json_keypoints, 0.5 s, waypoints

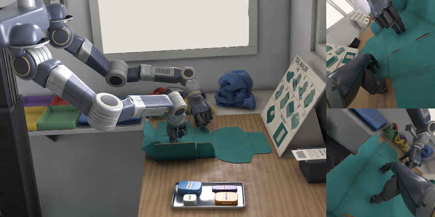R 510 -15 16, 1 2 -100, -1 100 2, 89, tips 15 -5 124, 24 98 125, 6 98 125, -10 40 66, -21 39 60. L 622 160 -1, 14 -11 -98, -24 96 -14, 23, tips 16 -20 106, 17 -72 108, 6 -44 74, -10 -40 66, -22 -39 60. Base. Camera 537 -1770 810, -3 94 -34, 100 1 -6
{"right": {"points": [509.3, -17.3, 136.0, 511.1, -69.6, 15.1, 509.7, 39.1, 17.0], "thumb": [15.1, -5.4, 124.2], "index": [23.9, 98.2, 125.2], "middle": [6.4, 98.5, 125.0], "ring": [-9.7, 39.9, 65.6], "little": [-21.4, 39.2, 59.7]}, "left": {"points": [605.8, 172.8, 117.6, 617.1, 180.4, -3.5, 627.4, 139.0, 2.5], "thumb": [16.2, -19.9, 106.4], "index": [16.6, -72.4, 107.8], "middle": [6.2, -43.7, 74.1], "ring": [-9.9, -40.3, 65.9], "little": [-21.5, -39.2, 59.7]}, "base": [0.0, 0.0, 0.000]}

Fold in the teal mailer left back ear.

{"right": {"points": [510.4, -14.7, 120.3, 511.1, -62.5, 0.6, 509.7, 31.6, 0.1], "thumb": [10.1, 6.6, 125.2], "index": [23.3, 98.5, 125.0], "middle": [2.5, 107.5, 126.0], "ring": [-9.7, 40.1, 65.6], "little": [-21.2, 39.2, 58.8]}, "left": {"points": [601.7, 180.9, 142.8, 619.4, 166.9, 23.2, 627.6, 129.3, 35.7], "thumb": [17.4, -22.0, 105.8], "index": [16.1, -72.8, 108.1], "middle": [6.0, -43.7, 74.2], "ring": [-10.0, -40.1, 65.1], "little": [-21.0, -39.3, 59.7]}}
